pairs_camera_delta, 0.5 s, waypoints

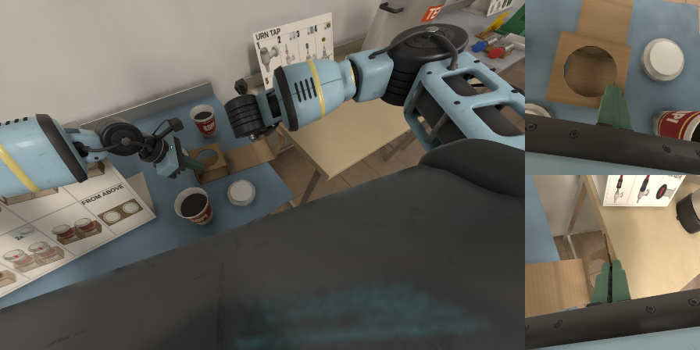R 21 -172 550, 27 -26 93, 73 -57 -37, 2. L -196 -26 538, 49 26 83, 37 80 -47, 0. Base. Head -19 59. Camera 524, 0 -52 -86

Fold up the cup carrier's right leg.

R: position x=-60 y=+24 z=-4 rotation rx=-1.2 ry=-2.2 rz=+1.4 grip=-2 | L: position x=-1 y=+6 z=+6 rotation rx=-0.8 ry=-0.3 rz=+0.1 | base forward=+0 left=+0 turn_left=+0.0 | head pan=+0.1 tilt=+0.0
